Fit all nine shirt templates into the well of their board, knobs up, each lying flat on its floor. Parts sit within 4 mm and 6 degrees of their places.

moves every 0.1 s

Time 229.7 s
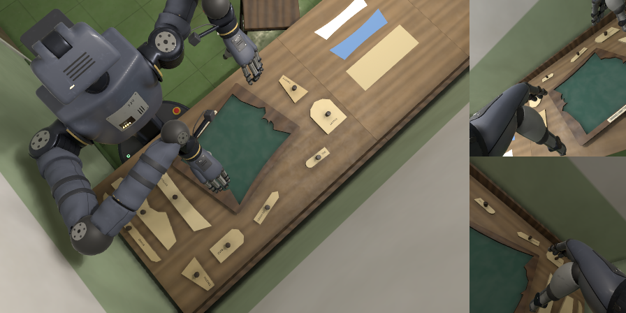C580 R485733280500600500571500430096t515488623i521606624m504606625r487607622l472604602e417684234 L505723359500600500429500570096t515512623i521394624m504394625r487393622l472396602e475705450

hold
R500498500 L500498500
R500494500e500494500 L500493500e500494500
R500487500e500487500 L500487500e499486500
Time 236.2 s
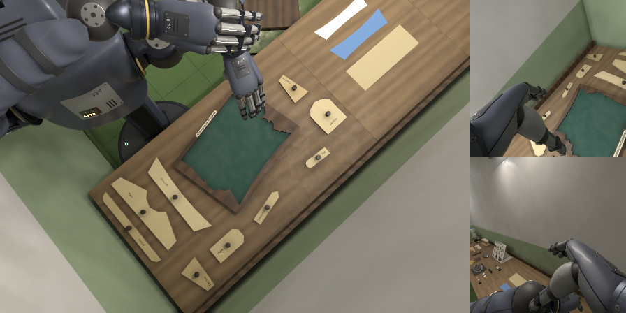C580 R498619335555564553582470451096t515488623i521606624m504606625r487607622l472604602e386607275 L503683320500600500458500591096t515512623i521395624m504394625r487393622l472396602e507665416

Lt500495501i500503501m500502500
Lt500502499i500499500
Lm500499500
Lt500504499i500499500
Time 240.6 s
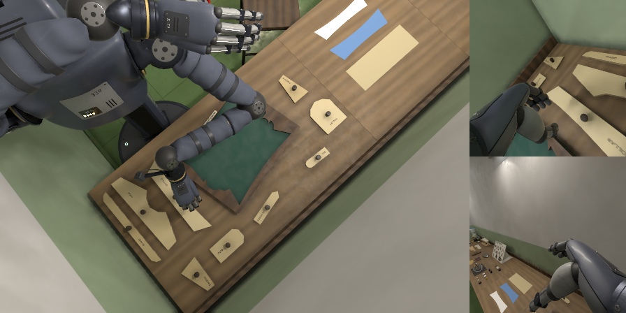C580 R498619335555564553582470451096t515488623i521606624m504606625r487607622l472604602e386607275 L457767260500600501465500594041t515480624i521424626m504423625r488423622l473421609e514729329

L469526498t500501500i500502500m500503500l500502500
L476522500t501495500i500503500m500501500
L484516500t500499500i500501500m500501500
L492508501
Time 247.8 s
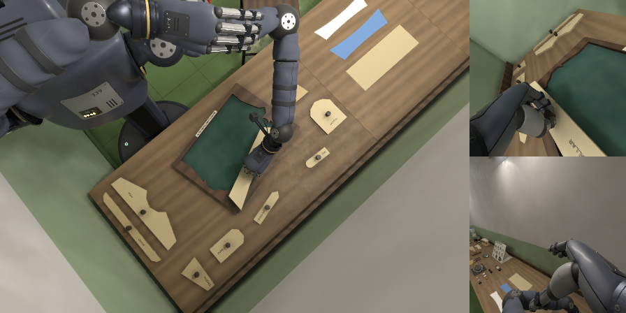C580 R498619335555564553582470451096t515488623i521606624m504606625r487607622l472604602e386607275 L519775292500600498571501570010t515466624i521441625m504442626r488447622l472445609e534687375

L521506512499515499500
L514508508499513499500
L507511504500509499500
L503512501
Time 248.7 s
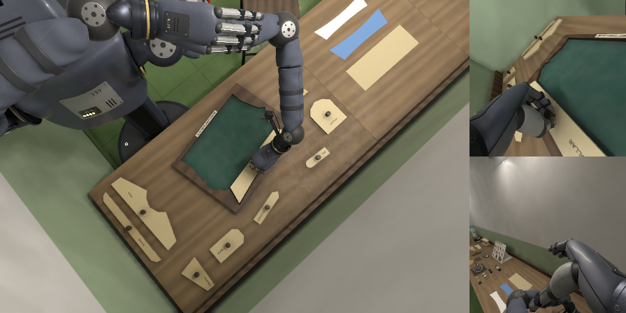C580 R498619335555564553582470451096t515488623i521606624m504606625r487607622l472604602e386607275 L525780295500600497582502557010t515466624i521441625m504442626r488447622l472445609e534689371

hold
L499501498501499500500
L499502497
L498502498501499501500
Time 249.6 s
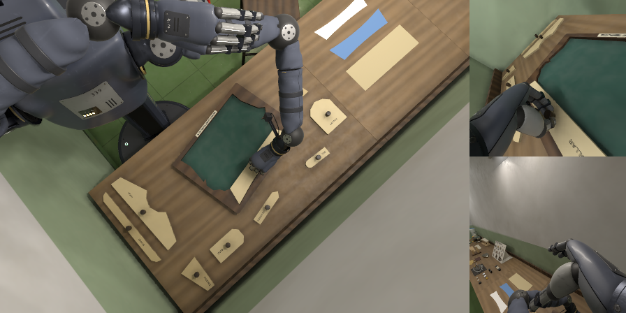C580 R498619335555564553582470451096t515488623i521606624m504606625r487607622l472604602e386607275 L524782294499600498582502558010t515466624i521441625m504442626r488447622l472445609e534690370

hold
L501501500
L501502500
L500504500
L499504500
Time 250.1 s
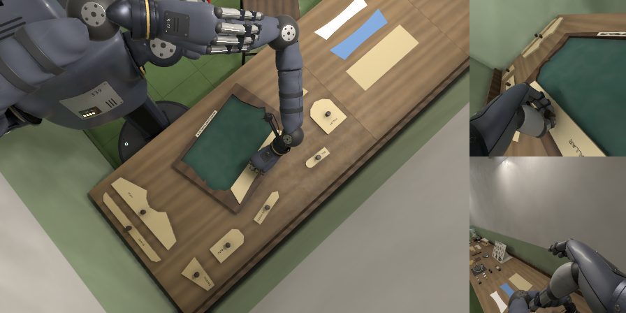C580 R498619335555564553582470451096t515488623i521606624m504606625r487607622l472604602e386607275 L525783294499600498582502558010t515466624i521441625m504442626r488447622l472445609e534691369

L499504500
L499503500
L500502500
L500501500
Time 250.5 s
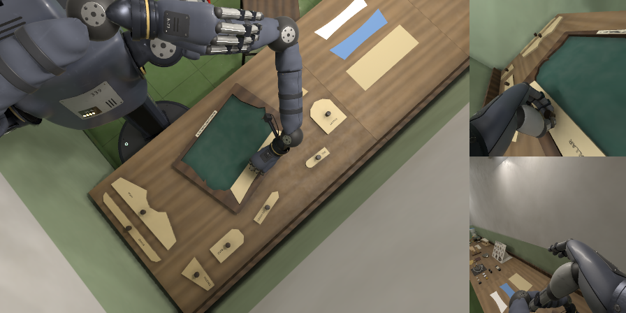C580 R498619335555564553582470451096t515488623i521606624m504606625r487607622l472604602e386607275 L524784294499600498582502558010t515466624i521441625m504442625r488447622l472445609e534691369

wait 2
Lt501486495i500509497m501506497
Lt500495499i500503499m500502499
Lt500501500i500499500m500499500r500499500l500499500
Lt500502500i499498500m500498500r500497500l500497500
Lt500503500i499497500m500497500r500496500l500496500
Lt500504500i500496500m500496500r500495500l500495500
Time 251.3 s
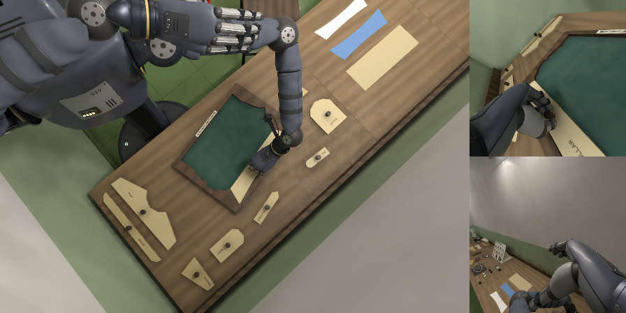C580 R498619335555564553582470451096t515488623i521606624m504606625r487607622l472604602e386607275 L524785294499600498582502558016t515469624i521438625m504439626r488444622l472442609e534692369

Lt500509500i500490500m500490500r500488500l500489500
Lt500507500i500492500r500489500
Li500495500r500491500l500491500
Lr500493500l501493500
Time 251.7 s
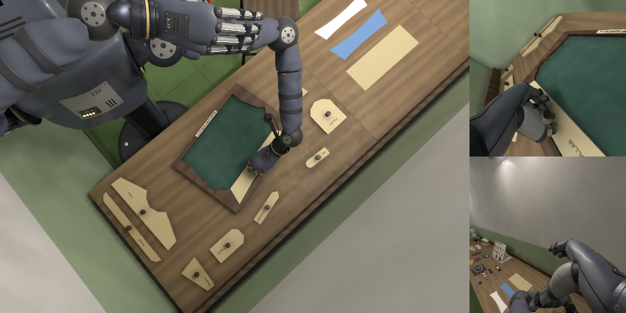C580 R498619335555564553582470451096t515488623i521606624m504606625r487607622l472604602e386607275 L524785294499600498582502558032t515477624i521429625m504429626r488433622l472431609e534692369

hold
hold
Ll500499500
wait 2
L500489500
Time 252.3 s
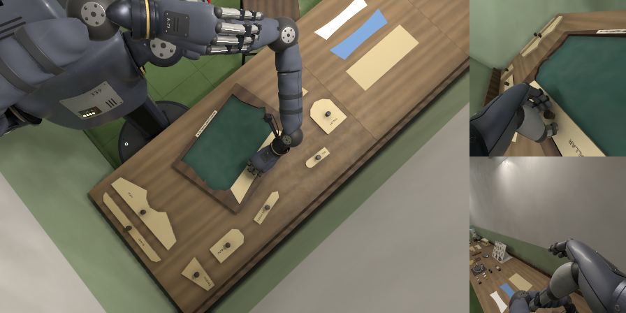C580 R498619335555564553582470451096t515488623i521606624m504606625r487607622l472604602e386607275 L524785294499600498582502558033t515477624i521430625m504429626r488429622l473427609e534692369

L500478499
L497474498500496500500
L491476496500490500500l500499500
L481482491500486500500
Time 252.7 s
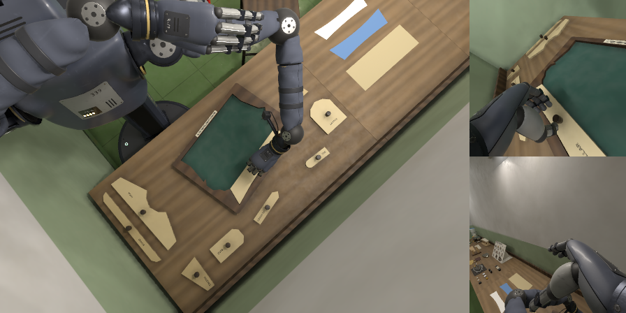C580 R498619335555564553582470451096t515488623i521606624m504606625r487607622l472604602e386607275 L523775293500600498577501563033t515477624i521430625m504429626r488429622l473427609e534687373

L471488485501484500500t500501500i500499500r500499500
L464493480501484500500
L460494477500485500500m500499500
L458495476500486501500
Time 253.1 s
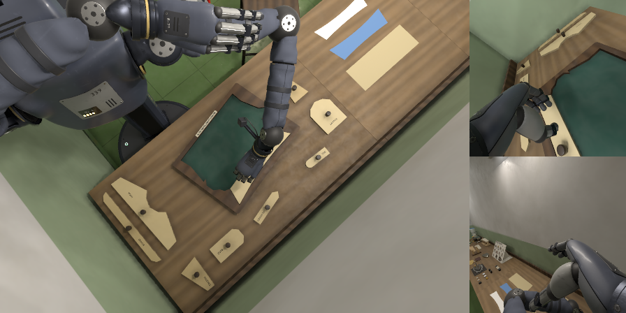C580 R498619335555564553582470451096t515488623i521606624m504606625r487607622l472604602e386607275 L509771285501600499561500579034t515478624i521429626m504429626r488428622l473426609e534687373

L457496477500487501500l500499500e504508479
L457498477501487500500
L457498477501487500500t500501500i500499500
L457498478500486500500
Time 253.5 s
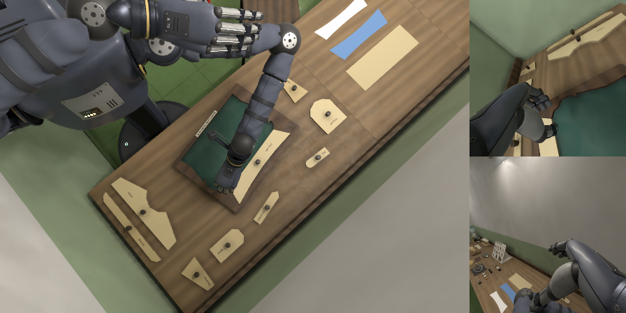C580 R498619335555564553582470451096t515488623i521606624m504606625r487607622l472604602e386608275 L490770275500600500545500589034t515478624i521428626m504428626r488428622l473426609e536692362

L456498479500486500500m500499500r500499500l500499500
L456497479500486500500
L456498478500486500500
L456499478499488500500
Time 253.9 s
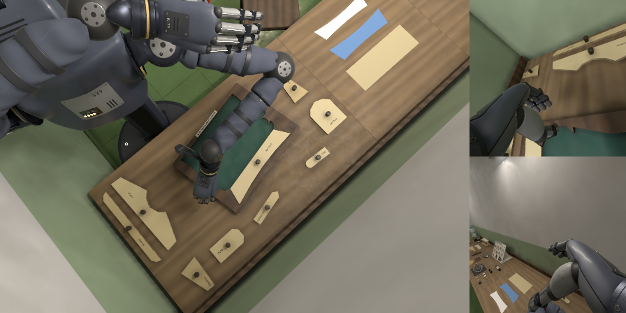C580 R498619335555564553582470451096t515488623i521606624m504606625r487607622l472604602e386608275 L471769267500600501526499597036t515479624i521428626m504427626r488427622l473425609e533704347

L456500480499489500500
L456501482500490500500
L455502483500491500500t500501500i500499500r500499500l500499500
L455502483500491500500
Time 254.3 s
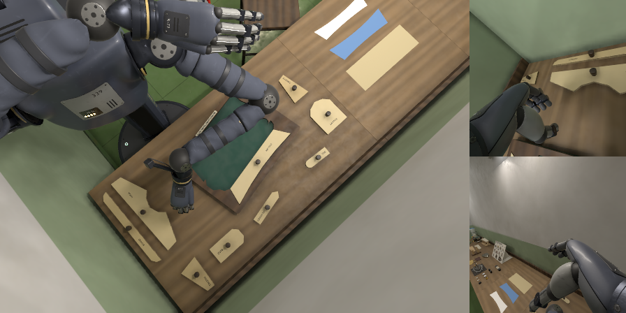C580 R498619335555564553582470451096t515488623i521606624m504606625r487607622l472604602e386608275 L452769258500600500511500599036t515479624i521427626m504427626r488427622l473425609e522719329

L455502483500491500500m500499500e462524460
L455502483500490500500t500501500
L455503484500490500500
L454505485500489500500e453520467
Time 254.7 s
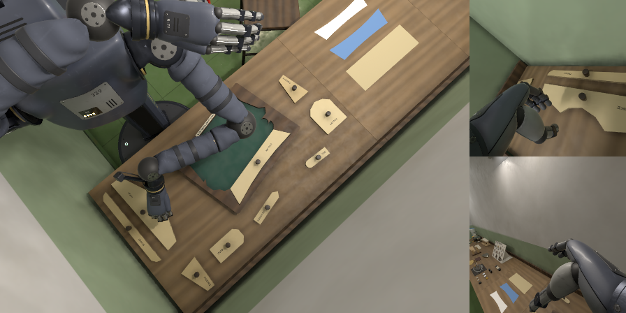C580 R498619335555564553582470451096t515488623i521606624m504606625r487607622l472604602e386607275 L433771251499600501496499600038t515480624i521427626m504426626r488426622l473424609e504729313

L454507486500488499500t500501500i500499500m500499500r500499500l500499500
L461509489499486499500
L470512492499485500500
L483516496500490500500
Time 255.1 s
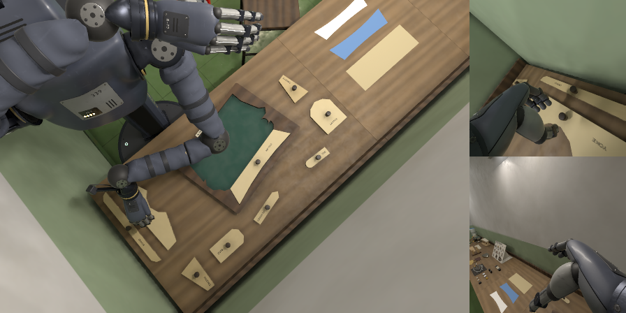C580 R498619335555564553582470451096t515488623i521606624m504606625r487607622l472604602e386608275 L416775246500600500476500597039t515480624i521426626m504426626r488425622l473423609e484736304

L494517500
L500512501
Le502498500
hold
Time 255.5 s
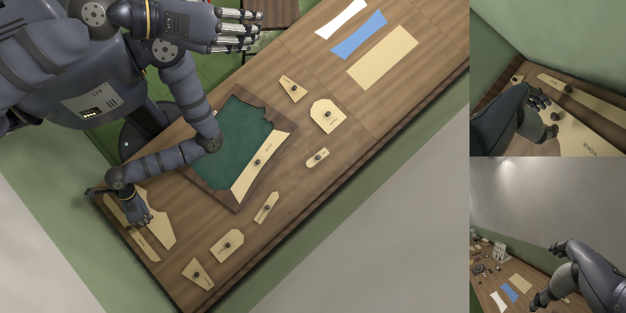C580 R499619335555564553582470451096t515488623i521606624m504606625r487607622l472604602e386607275 L414780246500600500473500596040t515480624i521426626m504426626r488425622l473423609e481738304

hold
L501504499i500501500m500501500r500501500l500501500
L502508499t500499500
L502511499
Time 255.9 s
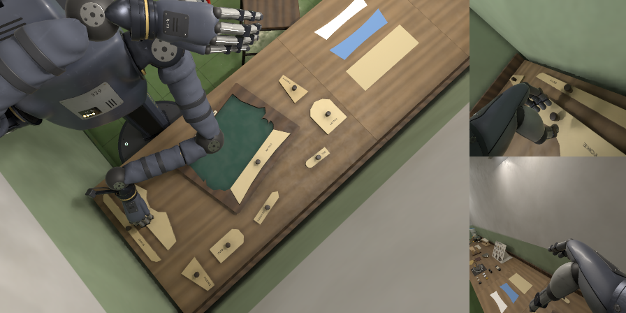C580 R498619335555564553582470451096t515488623i521606624m504606625r487607622l472604602e386607275 L415781246500600500473500596039t515480624i521426626m504426626r488426622l472424609e482738305

L501511499t501500500i500501500m500501500r500501500l500501500
L501512499t501496499i500503499m500502499
L500510500t500499500i500501500m500501500
L500506500
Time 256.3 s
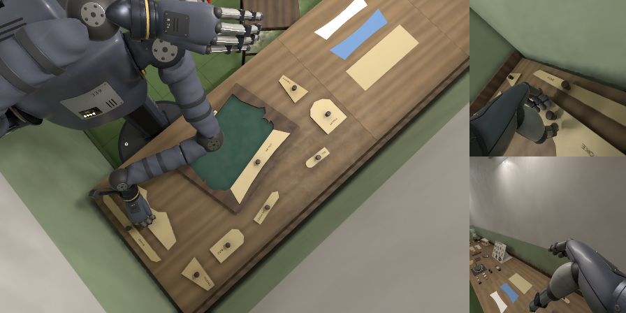C580 R498619335555564553582470451096t515488623i521606624m504606625r487607622l472604602e386607275 L415786246500600500473500596034t515478624i521429625m504428625r488427622l472425609e481739306

hold
hold
hold
Lt500496500i500506500m500506500r500505500l500505500
hold
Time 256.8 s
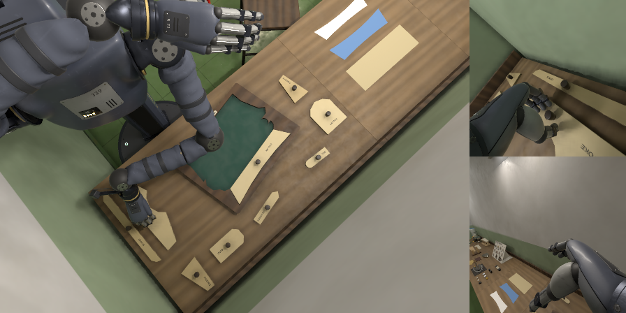C580 R498619335555564553582470451096t515488623i521606624m504606625r487607622l472604602e386607275 L415787246500600500473500596034t515478624i521429626m504428626r488427622l472426609e481739306

Li500506500m500506500r500505500l500505500
Lt500496500i500506499m500506499r500505500l500505500
Li500506500m500506500r500505500l500505500
Lt500496500i500505500m500506500r500505500l500505500
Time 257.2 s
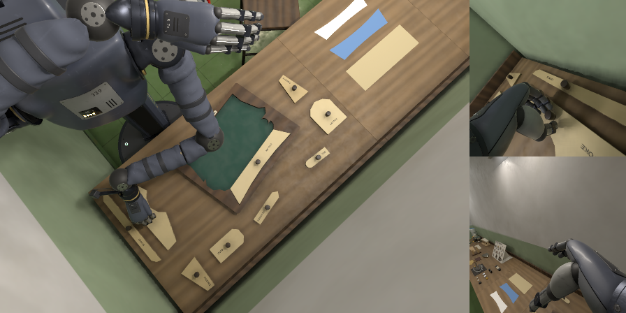C580 R498619335555564553582470451096t515488623i521606624m504606625r487607622l472604602e386607275 L415786246500600500473500596021t515473624i521437625m504437625r488434622l472433609e481739306

Lt500496500i500504500m500505500r500505500l500505500
Lt500496500i500505500m500506500r500505500l500506500
Lt500496500i500505500m500506500r500505500l500506500
Lt500498500i500501500m500501500r500505500l500506500
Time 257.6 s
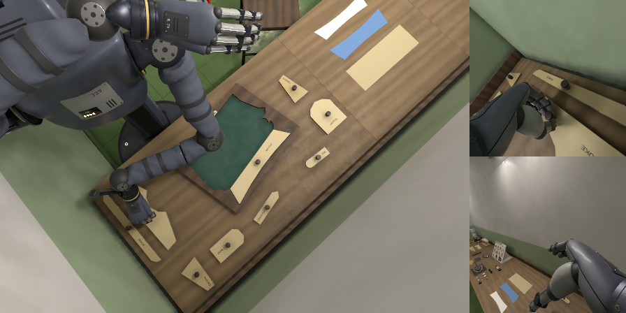C580 R498619335555564553582470451096t515488623i521606624m504606625r487607622l472604602e386607275 L415786246500600500473500596013t515470624i521441626m504442626r488440622l472439609e481739306

Lt500492498i500503498m501502498r500507500l500506500
Lt501484495i500507497m501504497
Lt502479493i499511496m501506497
hold
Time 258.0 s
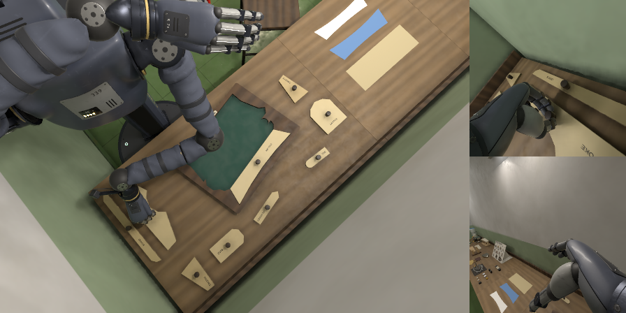C580 R498619335555564553582470451096t515488623i521606624m504606625r487607622l472604602e386607275 L415787246500600500473500596010t516467624i521442625m504442626r488447622l472445609e481739306

Lt502480493i499512496m500508497r500501500l501501500
L499495500t501487496i500508497m500506497
L499486500
L499477500500502500500
L501474501500504500500e508491492
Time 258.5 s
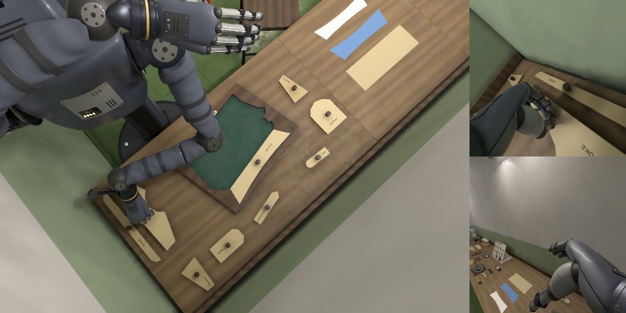C580 R498619335555564553582470451096t515488623i521606624m504606625r487607622l472604602e386607275 L415781246500600500474500597010t516468624i522442625m504442625r488448622l473446609e482738305

L505479504500508500500t501484495i499509497m500507498
L511489509500512500500t501482494i499510496m501507497
L518495515500514500500t501480493i499511496m501508497
L525497522500515500500
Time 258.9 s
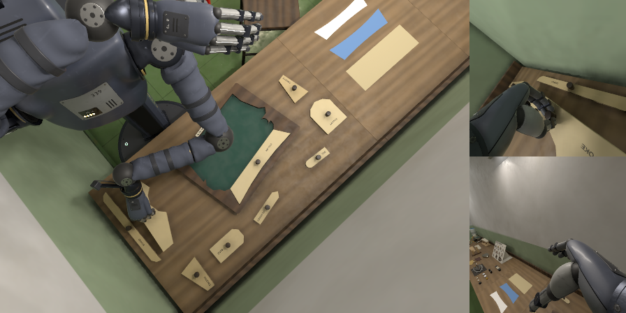C580 R498619335555564553582470451096t515488623i521606624m504606625r487607622l472604602e386608275 L419776249500600500490500599010t516467624i522442625m504442626r488448622l473446609e491734307

L529497526500515500500e544485525
L531499529500515500500
L531500529500514500500
L531500529501513500500
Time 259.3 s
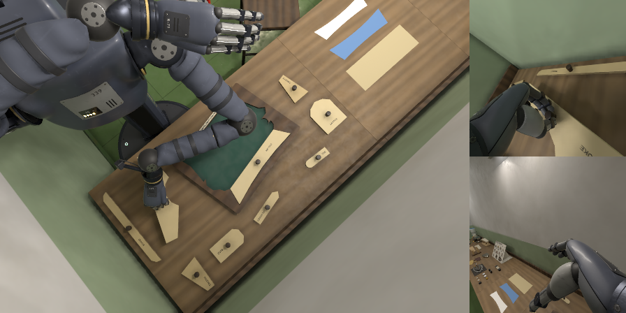C580 R498619335555564553582470451096t515488623i521606624m504606625r487607622l472604602e386607275 L432775261500600500512500599010t516467624i522442625m504442626r488448622l473446609e510728319

L531498528501512500500e537476534
L531499529500512500500
L530499529500513500500
L529500529501513500500
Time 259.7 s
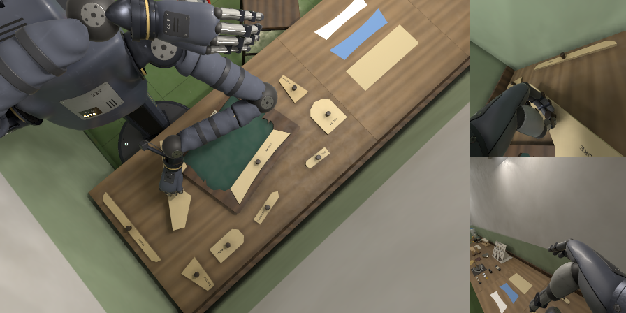C580 R498619335555564553582470451096t515488623i521606624m504606625r487607622l472604602e386607275 L446775273500600500530500595010t516467624i522442625m504442626r488448622l473446609e524717335

L529500529501513500500
L529500530500514500500t502481493m500509495
L528500531500515501500e517462539
L527500533501514501500
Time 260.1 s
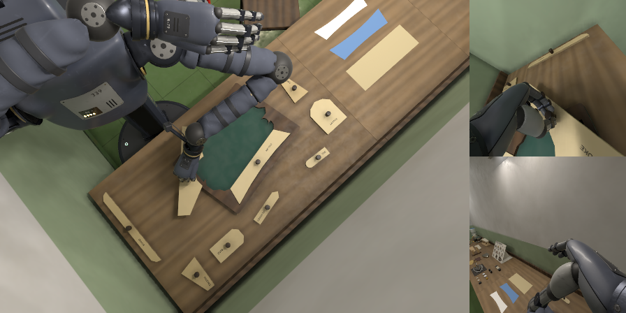C580 R498619335555564553582470451096t515488623i521606624m504606625r487607622l472604602e386607275 L458775286500600500550500587009t516467624i522442625m504442626r488448622l473446609e533703353

L525500535501513500500
L522500537500513500500
L521499538500512500500
L520499539500512500500
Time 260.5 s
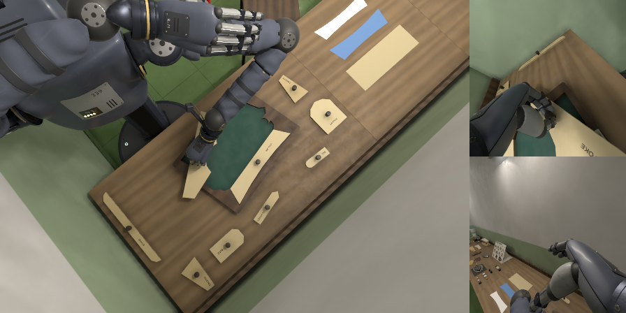C580 R498619335555564553582470451096t515488623i521606624m504606625r487607622l472604602e386608275 L469775302500600500565500576009t516466624i522442625m503442626r488448622l473446609e535689370

L519500539501513500500
L518501538501514499500
L517501536500514499500
L515500534500515500500
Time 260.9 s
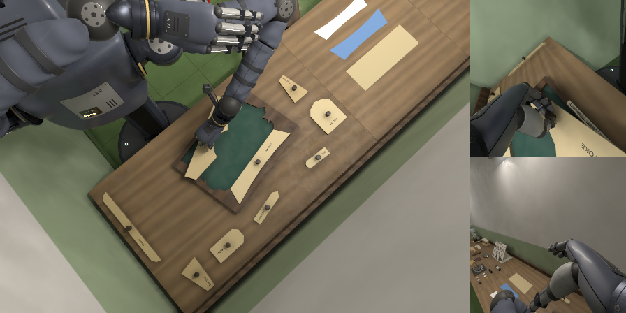C580 R498619335555564553582470451096t515488623i521606624m504606625r487607622l472604602e386608275 L477775318500600500578500562009t516466624i522442625m503442626r488448622l473446609e531680386

L510501527500516501500
L506503516500515500500
L503508508501511500500
L501514502501506500500
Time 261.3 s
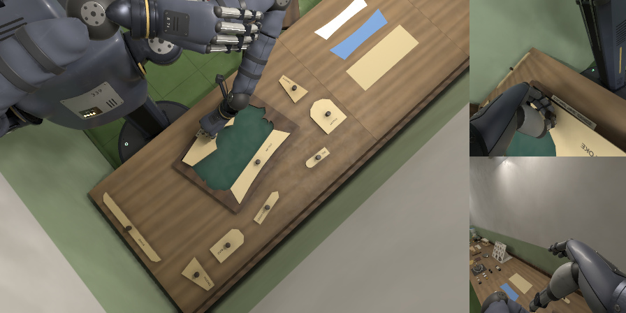C580 R498619335555564553582470451096t515488623i521606624m504606625r487607622l472604602e386608275 L480777326500600500589500545009t516466624i522443625m503442626r488448622l473446609e529678390

L500514500
Lt501482494i498511496m501510496
L499501501
hold
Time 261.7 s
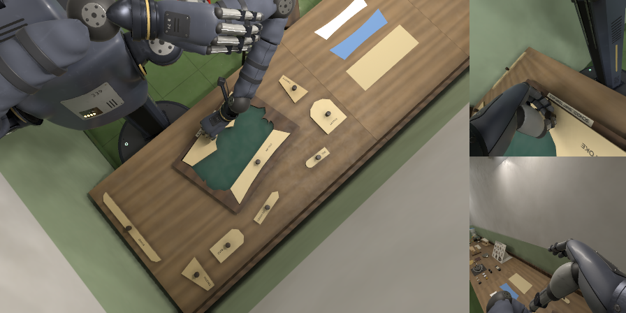C580 R498619335555564553582470451096t515488623i521606624m504606625r487607622l472604602e386608275 L480781327500600500590500544009t516467624i521442625m503442626r488448622l473446609e530680387

hold
L500499499
hold
L500499498
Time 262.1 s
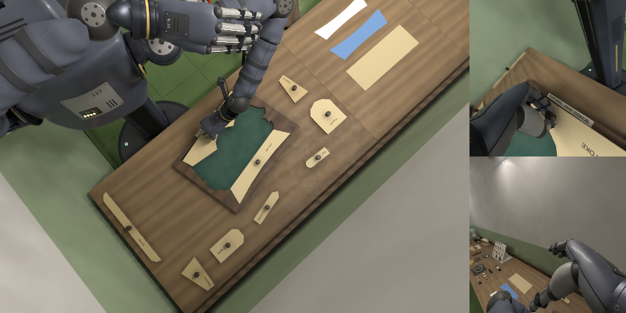C580 R498619335555564553582470451096t515488623i521606624m504606625r487607622l472604602e386608275 L480781326500600500590500544009t516467624i521442625m503443626r488448622l473446609e530680387

hold
hold
L500499500t500482493
hold
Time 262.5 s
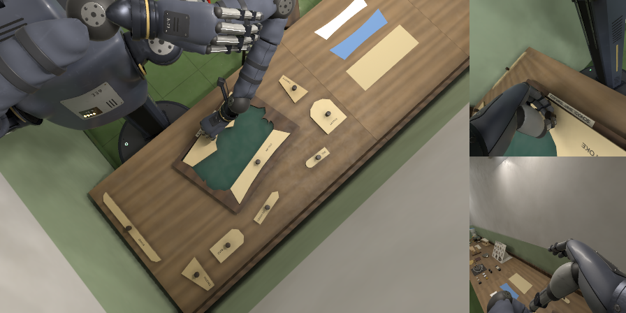C580 R498619335555564553582470451096t515488623i521606624m504606625r487607622l472604602e386608275 L480781326500600500590500544009t516467624i521443625m503443626r488448622l473446609e530680386

Lt500478491i499513495m501510494
L500499500499500500500t502470487i499517493m502513493
L499499501497501499500t502470486i499518492
L498499502496502499500t502470486
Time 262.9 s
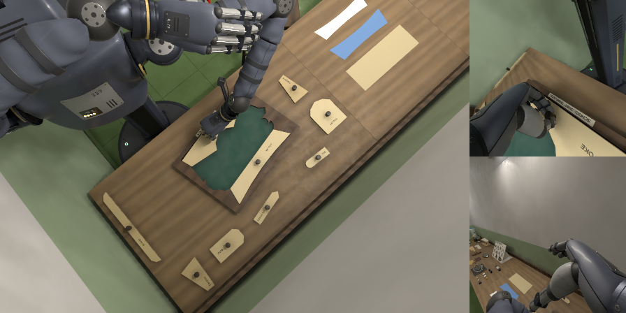C580 R498619335555564553582470451096t515488623i521606624m504606625r487607622l472604602e386608275 L480780326500600498590501543009t516466624i520443625m504442626r488448622l473446609e530680387

L498499501496503499500
L499499501497503499500
L499499501497502499500
hold
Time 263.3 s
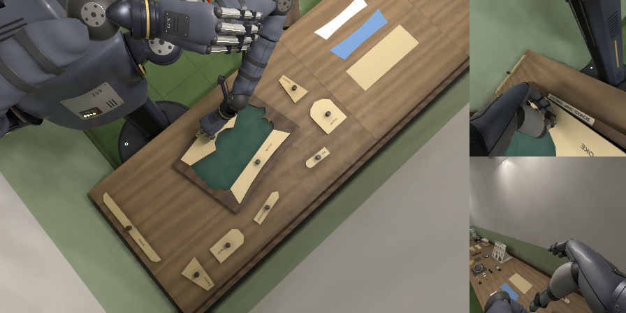C580 R498619335555564553582470451096t515488623i521606624m504606625r487607622l472604602e386608275 L480780326501600493592501540009t516466624i519443625m504442626r488448622l473446609e530679388

L500500500
hold
hold
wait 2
L499499501
